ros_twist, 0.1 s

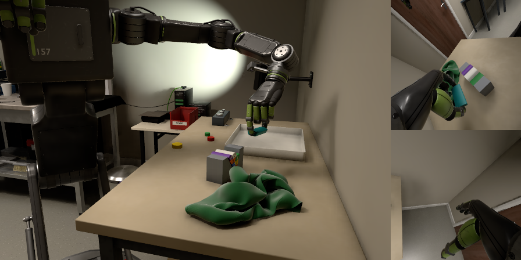R 521 -70 384, 0 0 -100, 100 0 0, 96, tips 15 -12 123, 21 106 124, 4 106 125, -13 107 122, -28 104 102. L 399 469 136, 1 0 -100, -30 95 0, 33, tips 15 -14 124, 15 -80 125, 6 -45 63, -10 -42 56, -22 -42 51. Base. Camera 1008 -81 346, -84 47 -26, 49 87 0

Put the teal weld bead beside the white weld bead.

right_twist: {linear: {x: 0.000, y: 0.000, z: 0.000}, angular: {x: 0.00, y: 0.00, z: 0.00}}
right_gripper: {position: 0.096}
right_thumb: {thumb_x: 0.000, thumb_y: 0.000, thumb_z: 0.000}
right_index: {index_x: 0.000, index_y: 0.000, index_z: 0.000}
right_middle: {middle_x: 0.000, middle_y: 0.000, middle_z: 0.000}
right_ring: {ring_x: 0.000, ring_y: 0.000, ring_z: 0.000}
right_little: {little_x: 0.000, little_y: 0.000, little_z: 0.000}
left_twist: {linear: {x: -0.042, y: -0.055, z: 0.002}, angular: {x: 0.02, y: 0.03, z: -1.22}}
left_gripper: {position: 0.018}
left_thumb: {thumb_x: 0.000, thumb_y: 0.000, thumb_z: 0.000}
left_index: {index_x: 0.000, index_y: 0.000, index_z: 0.000}
left_middle: {middle_x: 0.000, middle_y: 0.000, middle_z: 0.000}
left_ring: {ring_x: 0.000, ring_y: 0.000, ring_z: 0.000}
left_little: {little_x: 0.000, little_y: 0.000, little_z: 0.000}
cmd_vel: {linear: {x: 0.000, y: 0.000}, angular: {z: 0.00}}
